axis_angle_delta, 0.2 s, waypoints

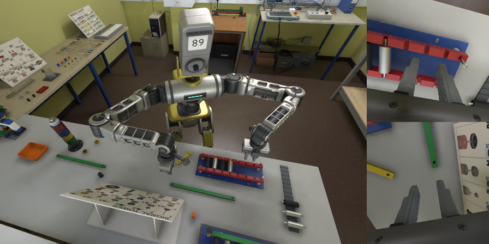R 400 -179 927, 0 0 -100, 92 -40 0, 28. L 400 219 892, 1 0 -100, 40 92 0, 29. Base. Camera 779 -160 1665, -66 9 -74, 18 98 -4

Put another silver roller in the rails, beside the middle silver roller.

right rotation: 0.34 -0.36 -0.87 0.5
left rotation: 0.26 -0.67 0.69 0.1
base: 0.0 0.0 -6.8
